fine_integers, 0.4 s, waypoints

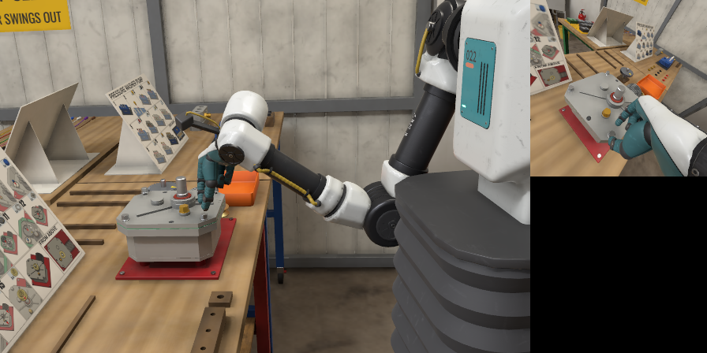R 452 -342 1042, 26 6 -96, 22 -98 0, 12, tips 15 28 124, 15 66 125, 6 43 74, -10 40 66, -21 39 59. Base. Camera 414 702 1442, -8 -94 -32, -99 10 -4
45212,-34173,104219,-30679,-3360,-4129,1162,1512,2805,12430,1518,6603,12527,623,4330,7394,-1014,4020,6605,-2110,3903,5944,0,0,0

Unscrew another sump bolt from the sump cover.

45253,-34307,101807,-30665,-3373,-4147,1124,1527,2801,12363,1461,6629,12502,615,4350,7408,-1018,4032,6576,-2074,3907,5960,1,1,1
